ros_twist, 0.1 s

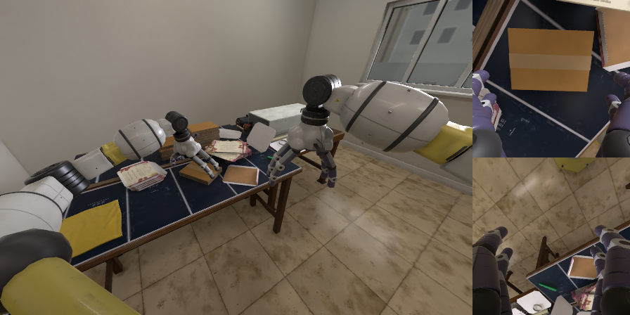R 742 0 251, 0 0 -100, -35 94 0, 202, tips 29 -117 235, 29 116 235, -29 116 235, -29 -116 235. L 831 599 78, 23 -1 -97, -4 -100 0, 202, tips 29 146 211, 29 -148 215, -29 -148 215, -29 148 215. Camera 154 35 668, 79 33 -52, 39 -92 0

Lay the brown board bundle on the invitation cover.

right_twist: {linear: {x: 0.000, y: 0.000, z: 0.000}, angular: {x: 0.00, y: 0.00, z: 0.00}}
right_gripper: {position: 0.202}
right_thumb: {thumb_x: 0.000, thumb_y: 0.000, thumb_z: 0.000}
right_index: {index_x: 0.000, index_y: 0.000, index_z: 0.000}
right_middle: {middle_x: 0.000, middle_y: 0.000, middle_z: 0.000}
right_ring: {ring_x: 0.000, ring_y: 0.000, ring_z: 0.000}
left_twist: {linear: {x: 0.013, y: 0.006, z: -0.040}, angular: {x: 0.00, y: 0.00, z: 0.00}}
left_gripper: {position: 0.202}
left_thumb: {thumb_x: 0.000, thumb_y: 0.000, thumb_z: 0.000}
left_index: {index_x: 0.000, index_y: 0.000, index_z: 0.000}
left_middle: {middle_x: 0.000, middle_y: 0.000, middle_z: 0.000}
left_ring: {ring_x: 0.000, ring_y: 0.000, ring_z: 0.000}
